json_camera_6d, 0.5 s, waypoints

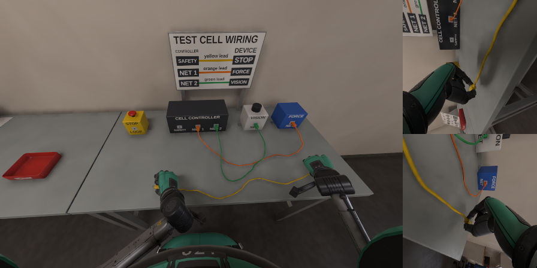R 480 158 556, 71 43 56, -9 -73 67, 2, tips 15 35 125, 16 60 126, 6 44 73, -10 40 65, -21 39 59. L -162 205 519, -70 39 60, -18 72 -67, 2, tips 15 -34 124, 16 -58 126, 6 -43 72, -10 -40 64, -21 -39 58. Base. Head -2 43. Camera 563, 0 -67 -74
{"right": {"position": [0.480, 0.158, 0.556], "rotation": [-0.702, 0.525, 0.481, -0.085, -0.733, 0.675], "gripper": 0.002, "thumb": [0.015, 0.035, 0.125], "index": [0.016, 0.060, 0.126], "middle": [0.006, 0.044, 0.073], "ring": [-0.010, 0.040, 0.065], "little": [-0.021, 0.039, 0.059]}, "left": {"position": [-0.162, 0.205, 0.519], "rotation": [0.694, 0.575, 0.433, -0.179, 0.720, -0.671], "gripper": 0.002, "thumb": [0.015, -0.034, 0.124], "index": [0.016, -0.058, 0.126], "middle": [0.006, -0.043, 0.072], "ring": [-0.010, -0.040, 0.064], "little": [-0.021, -0.039, 0.058]}, "base": [0.000, 0.000, 0.000], "head": [-0.040, 0.751]}

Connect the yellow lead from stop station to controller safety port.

{"right": {"position": [0.379, 0.116, 0.554], "rotation": [-0.669, 0.651, 0.359, -0.330, -0.692, 0.642], "gripper": 0.000, "thumb": [0.016, 0.044, 0.122], "index": [0.017, 0.053, 0.124], "middle": [0.006, 0.044, 0.067], "ring": [-0.010, 0.040, 0.059], "little": [-0.021, 0.039, 0.054]}, "left": {"position": [-0.193, 0.154, 0.519], "rotation": [0.653, 0.676, 0.340, -0.372, 0.678, -0.634], "gripper": 0.000, "thumb": [0.016, -0.042, 0.122], "index": [0.017, -0.050, 0.123], "middle": [0.006, -0.044, 0.066], "ring": [-0.010, -0.040, 0.060], "little": [-0.021, -0.039, 0.054]}, "base": [0.000, 0.000, 0.000], "head": [-0.040, 0.750]}
